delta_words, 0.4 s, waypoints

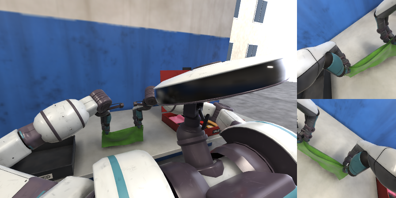R -59 416 837, -3 100 0, -49 -1 87, 3, tips 21 42 154, 29 65 155, 5 65 154. L -239 415 753, 2 100 3, 36 2 -93, 0, tips 21 -43 154, 31 -63 155, 6 -63 154. Base. Camera 1361, 1 28 96, 100 -2 0

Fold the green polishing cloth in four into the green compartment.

R right 39 up 16 near 53 tipnear 1 cw 1 close 3t502518494i500489496m500496498 L right 41 up 16 near 51 tipnear 1 tipright 1t501479493i499513495m500504498 B500500500
